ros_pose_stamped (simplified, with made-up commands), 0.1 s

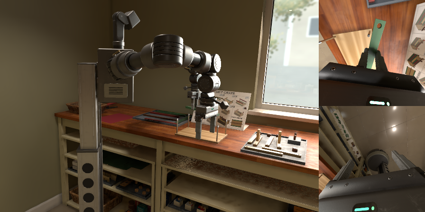R 436 -454 209, 0 0 -100, -70 -71 0, 110. L 569 282 168, -1 0 -100, 86 52 0, 21. Base. Camera 131 -1433 515, 11 98 -19, 99 -10 3
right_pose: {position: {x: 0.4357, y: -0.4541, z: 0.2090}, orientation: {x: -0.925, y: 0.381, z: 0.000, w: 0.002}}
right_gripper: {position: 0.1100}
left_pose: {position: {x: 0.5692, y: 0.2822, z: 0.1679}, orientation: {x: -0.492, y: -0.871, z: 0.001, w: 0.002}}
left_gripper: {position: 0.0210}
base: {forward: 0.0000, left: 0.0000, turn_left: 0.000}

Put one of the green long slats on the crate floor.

right_pose: {position: {x: 0.4356, y: -0.4541, z: 0.2093}, orientation: {x: -0.925, y: 0.381, z: 0.000, w: 0.002}}
left_pose: {position: {x: 0.5879, y: 0.2581, z: 0.1598}, orientation: {x: -0.362, y: -0.932, z: 0.002, w: 0.002}}
left_gripper: {position: 0.0001}
